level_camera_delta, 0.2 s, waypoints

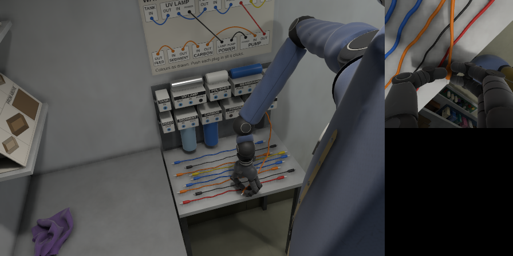R 141 1144 991, 0 100 0, 78 0 -63, 6, tips 0 -15 158, 15 13 160, -15 14 160. Base. Camera 1883, -6 61 79, 100 9 0

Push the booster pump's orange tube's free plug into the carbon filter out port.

R511473498500518500494t500506495i500495498m500495497 B500500500
